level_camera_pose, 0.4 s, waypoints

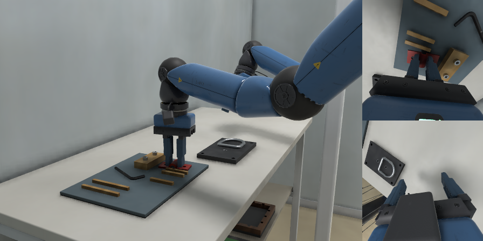R 178 226 1190, -36 89 -29, -25 20 95, 94. L -17 293 825, 0 100 0, -95 1 32, 21. Camera 1159, 0 22 98, 100 0 0
R544556547464589471475520595094 L496573456500600500405501532021

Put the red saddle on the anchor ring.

L496564456500600500405501531000
